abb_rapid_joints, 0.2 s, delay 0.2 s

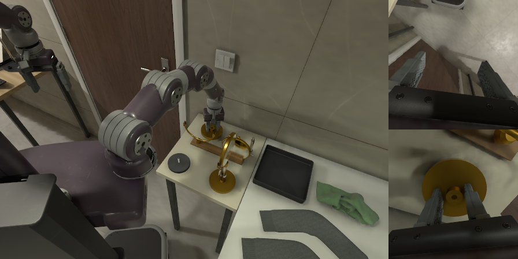R joints 38 76 17 51 0 36 -38, 454 -494 29, -1 0 -100, 0 100 0, 40. L joints -19 -1 8 118 0 55 19, 338 91 419, 0 0 -100, 0 100 0, 94. Torso joints 834. Base. Camera -332 -322 891, 67 -7 -74, -10 -100 0
T_ROB_R: MoveAbsJ [37.8,75.9,17.1,51.1,-0.1,36.1,-37.7], vmax, fine, tool0;
T_ROB_R: g_MoveTo 40.0;
T_ROB_L: MoveAbsJ [-19.1,-0.9,7.8,118.1,0.1,55.0,19.0], vmax, fine, tool0;
T_ROB_L: g_MoveTo 94.0;
Set_torso [833.8];
Set_base [0.0,0.0,0.0];

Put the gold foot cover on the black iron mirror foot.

T_ROB_R: MoveAbsJ [37.7,75.4,17.1,51.4,-0.1,36.3,-37.6], vmax, fine, tool0;
T_ROB_R: g_MoveTo 0.0;
